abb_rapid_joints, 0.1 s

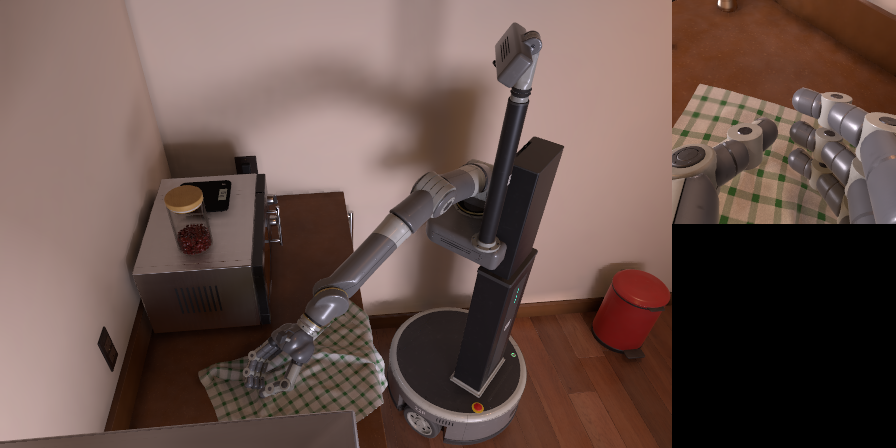R joints -95 61 -17 58 31 8 64, 138 950 1047, 13 83 -55, 99 -9 10, 10, tips 0 -18 176, 30 16 178, 0 15 178, -30 16 178. Torso joints 805. Camera -479 1373 2166, 50 -58 -64, -77 -64 -1
MoveAbsJ [-94.6,61.4,-16.7,57.5,30.9,7.6,63.8], vmax, fine, tool0;
g_MoveTo 9.7;
Set_thumb [0.0,-17.7,176.2];
Set_index [30.3,15.6,178.0];
Set_middle [0.0,15.3,178.2];
Set_ring [-30.3,15.7,178.3];
Set_torso [804.8];

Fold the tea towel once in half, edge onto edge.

MoveAbsJ [-96.8,60.1,-23.5,57.8,29.6,15.2,65.8], vmax, fine, tool0;
g_MoveTo 9.5;
Set_thumb [0.0,-17.6,176.3];
Set_index [30.3,16.0,177.7];
Set_middle [0.0,15.9,177.4];
Set_ring [-30.3,16.2,178.4];
